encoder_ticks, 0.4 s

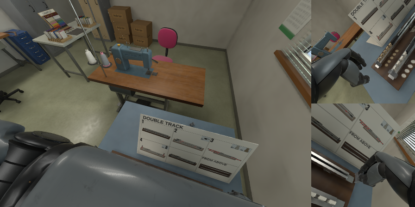R joints 14 102 -119 129 -71 -59 149, 136 -323 100, 4 0 -100, 100 -7 4, 0, tips 16 37 123, 24 52 125, 6 54 124, -14 43 56. L joints 14 125 -112 130 -110 -39 168, 103 356 154, 0 0 -100, -94 35 0, 29, tips 17 -24 123, 26 -70 125, 6 -70 125, -13 -40 66. Torso joints 739. Base. Camera 120 20 744, 56 17 -81, 29 -96 0
2203,3212,695,3521,1239,1372,3748,0,16,37,123,24,52,125,6,54,124,-14,43,56,2205,3467,778,3528,799,1605,3965,29,17,-24,123,26,-70,125,6,-70,125,-13,-40,66,739,0,0,2048

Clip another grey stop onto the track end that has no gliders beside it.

2191,3139,704,3474,1268,1340,3740,0,19,47,120,23,46,122,6,52,124,-13,43,56,2205,3466,777,3528,799,1605,3963,29,17,-24,123,25,-69,125,6,-70,125,-13,-40,67,740,0,0,2048
